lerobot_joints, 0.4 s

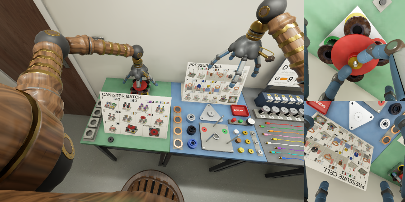R joints 36 74 -64 90 72 -115 -43, 750 -214 1235, 0 0 -100, 0 100 0, 195, tips 0 -110 179, 109 0 179, 0 109 179, -109 0 179. L joints 44 88 -117 83 90 -63 52, 743 324 952, 0 0 -100, -98 -22 0, 23, tips 0 21 162, 126 0 173, 0 -21 162, -127 0 172. Torso joints 487. Base. Camera 108 23 1720, 54 18 -82, 31 -95 0
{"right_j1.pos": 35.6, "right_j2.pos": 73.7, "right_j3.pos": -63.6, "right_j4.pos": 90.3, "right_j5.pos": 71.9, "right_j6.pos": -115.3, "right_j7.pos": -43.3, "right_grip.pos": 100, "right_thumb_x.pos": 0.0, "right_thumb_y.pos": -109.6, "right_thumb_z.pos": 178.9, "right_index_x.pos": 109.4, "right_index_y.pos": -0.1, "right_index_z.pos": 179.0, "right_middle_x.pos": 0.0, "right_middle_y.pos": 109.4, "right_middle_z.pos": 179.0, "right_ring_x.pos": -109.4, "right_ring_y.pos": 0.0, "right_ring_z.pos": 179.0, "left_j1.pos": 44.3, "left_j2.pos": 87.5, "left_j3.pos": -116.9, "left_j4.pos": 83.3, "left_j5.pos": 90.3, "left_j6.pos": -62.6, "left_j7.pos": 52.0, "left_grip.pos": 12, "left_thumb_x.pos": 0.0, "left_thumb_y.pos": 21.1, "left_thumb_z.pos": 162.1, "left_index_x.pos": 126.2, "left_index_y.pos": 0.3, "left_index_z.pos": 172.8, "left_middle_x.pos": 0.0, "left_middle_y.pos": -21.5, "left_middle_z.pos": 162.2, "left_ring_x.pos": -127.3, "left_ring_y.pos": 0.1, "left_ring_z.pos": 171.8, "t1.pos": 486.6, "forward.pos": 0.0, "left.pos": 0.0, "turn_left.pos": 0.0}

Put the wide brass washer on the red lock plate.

{"right_j1.pos": 35.6, "right_j2.pos": 73.7, "right_j3.pos": -63.6, "right_j4.pos": 90.3, "right_j5.pos": 71.9, "right_j6.pos": -115.3, "right_j7.pos": -43.3, "right_grip.pos": 100, "right_thumb_x.pos": 0.0, "right_thumb_y.pos": -109.6, "right_thumb_z.pos": 178.9, "right_index_x.pos": 109.3, "right_index_y.pos": -0.1, "right_index_z.pos": 179.0, "right_middle_x.pos": 0.0, "right_middle_y.pos": 109.3, "right_middle_z.pos": 179.0, "right_ring_x.pos": -109.3, "right_ring_y.pos": -0.1, "right_ring_z.pos": 179.0, "left_j1.pos": 44.3, "left_j2.pos": 87.4, "left_j3.pos": -116.9, "left_j4.pos": 83.3, "left_j5.pos": 90.3, "left_j6.pos": -62.6, "left_j7.pos": 52.0, "left_grip.pos": 12, "left_thumb_x.pos": 0.0, "left_thumb_y.pos": 22.0, "left_thumb_z.pos": 162.1, "left_index_x.pos": 127.2, "left_index_y.pos": 0.3, "left_index_z.pos": 172.8, "left_middle_x.pos": 0.0, "left_middle_y.pos": -21.6, "left_middle_z.pos": 162.4, "left_ring_x.pos": -126.9, "left_ring_y.pos": 0.1, "left_ring_z.pos": 172.0, "t1.pos": 486.7, "forward.pos": -0.1, "left.pos": 0.0, "turn_left.pos": 0.0}
